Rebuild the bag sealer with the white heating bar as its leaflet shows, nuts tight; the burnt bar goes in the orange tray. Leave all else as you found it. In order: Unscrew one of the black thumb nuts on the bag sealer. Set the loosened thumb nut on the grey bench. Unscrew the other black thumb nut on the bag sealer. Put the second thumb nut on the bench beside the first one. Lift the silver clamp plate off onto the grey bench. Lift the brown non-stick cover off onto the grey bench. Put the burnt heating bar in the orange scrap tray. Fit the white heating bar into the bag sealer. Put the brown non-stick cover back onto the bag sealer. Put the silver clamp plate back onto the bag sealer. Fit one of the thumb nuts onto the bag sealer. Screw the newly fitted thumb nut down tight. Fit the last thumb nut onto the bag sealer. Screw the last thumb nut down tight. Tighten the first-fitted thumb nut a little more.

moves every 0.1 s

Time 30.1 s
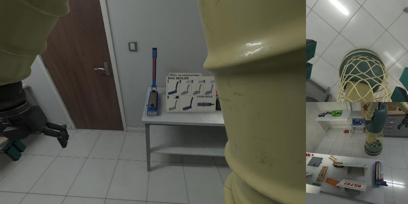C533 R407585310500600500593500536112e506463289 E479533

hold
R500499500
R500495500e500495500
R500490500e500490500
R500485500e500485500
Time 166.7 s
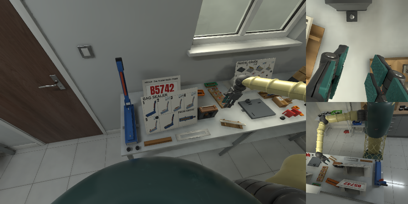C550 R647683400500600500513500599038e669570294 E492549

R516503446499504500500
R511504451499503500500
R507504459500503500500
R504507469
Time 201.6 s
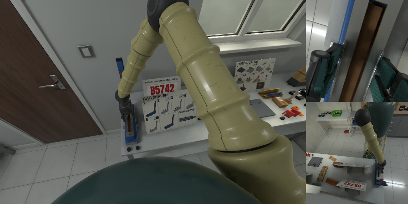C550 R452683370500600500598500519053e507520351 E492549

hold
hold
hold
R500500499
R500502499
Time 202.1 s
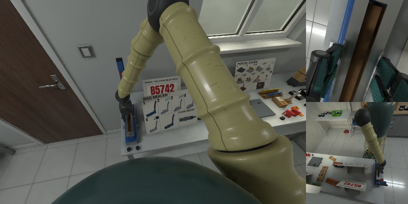C550 R453684370500600500598500519053e508520351 E492549

R500503499
R499503499
R499504499e501505502
R500504500e501506503
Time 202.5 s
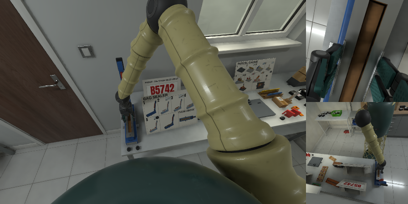C550 R452685370500600500598500518053e507521352 E492549

R500504500
R500505500
R500505499
R500504499
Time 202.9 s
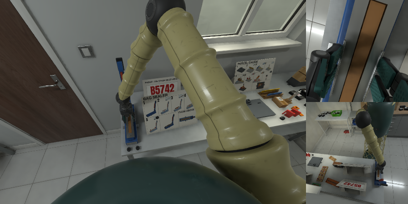C550 R452687370500600500598500519053e506524352 E492549

R500504500
R500505500
R500503500
R500501500
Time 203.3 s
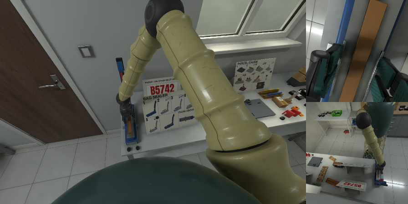C550 R452689370500600500598500519053e505525353 E492549

hold
hold
R500501500500500500514
hold
hold
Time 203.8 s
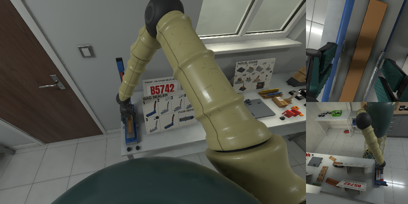C550 R453690370500600499598500519068e506525353 E492549

hold
R500494499
R500485499
R501480495500501500500
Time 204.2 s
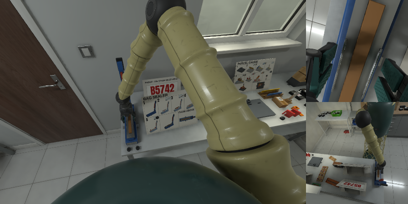C550 R453686370500600500598500518068e506523352 E492549

R502482484
R504485469500501500496e491477484
R505488454500501500500e480474476
R505492458500501500500e482480480
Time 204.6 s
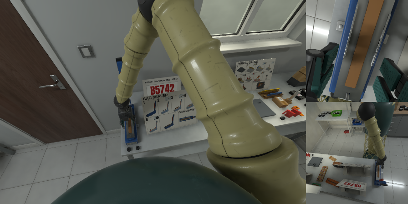C550 R454679355500600500599500517064e502512344 E492549

R502497478e501495497
Re518506512
Re525511518
R501500502e527512519
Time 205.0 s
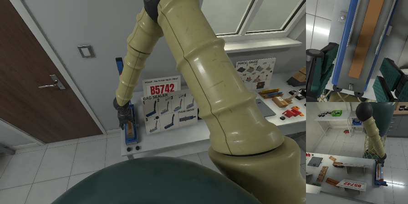C550 R455679352500600500599500516064e505512346 E492549

Re527513519
Re527515518
Re528517518
Re530520518
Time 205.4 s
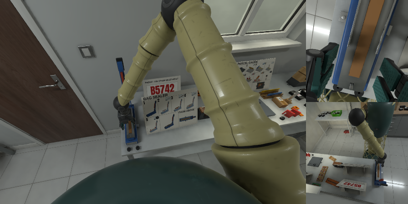C550 R455679352500600500599500516064e517519354 E492549

R500500498500501500494e529520517
R501497477e510506505
R502495452500501500487e484487490
R503499440500502500500e466481481
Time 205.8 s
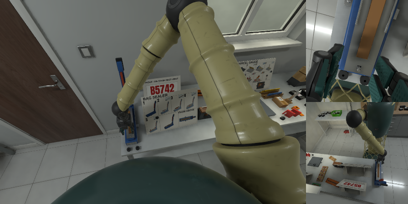C550 R455678338500600500599500515050e521521356 E492549

R504506439500502500496e460487481
R503514451e462499486
R501521466500499500500e476517499
R498525484500497500500e497534515
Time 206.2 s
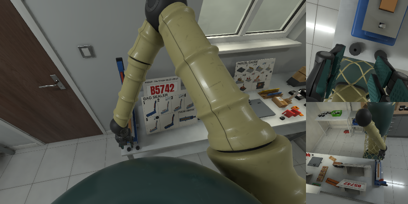C549 R456685320500600501599500515046e506520351 E492549

R496527499499496500500e501535516
R498526505499497500500e496527509
R499522501e493520505
R498512499e496512503
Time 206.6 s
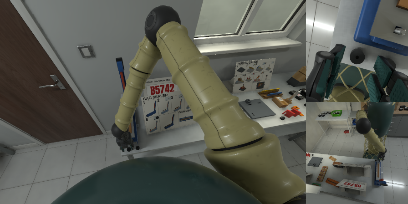C550 R455695321500600499598500518046e505533356 E492549

R500504500
hold
hold
R500507499500500500503
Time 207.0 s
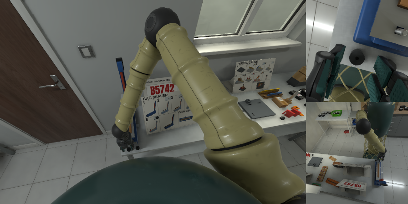C550 R455696321500600500598500518046e505534356 E492549

R499514499500500500493e504520508
R500517500e506524510
R501517502501500500490e501519506
R501515500
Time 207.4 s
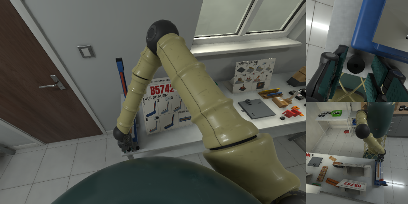C550 R455703321500600500598500518038e505543359 E492549

R500511498500500500500
R499505500
hold
hold
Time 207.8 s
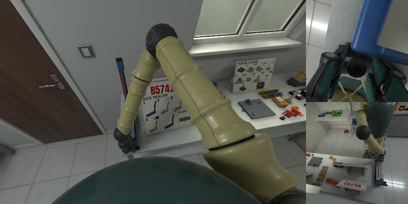C550 R455706321500600500598500518038e505545359 E492549

R500500499500500500482
hold
R500500500
hold
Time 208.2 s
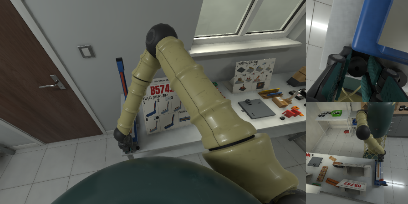C550 R455706321500600500598500518025e505545359 E492549

hold
R500500500500500500492
hold
hold
R500490500
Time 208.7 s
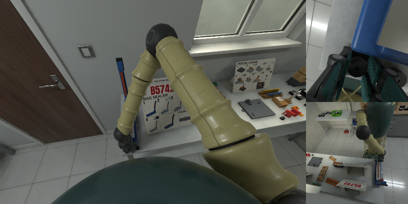C550 R455706321500600500598500518025e505545359 E492549

R500479498
R501470492
R502465487500499500500
R504460496
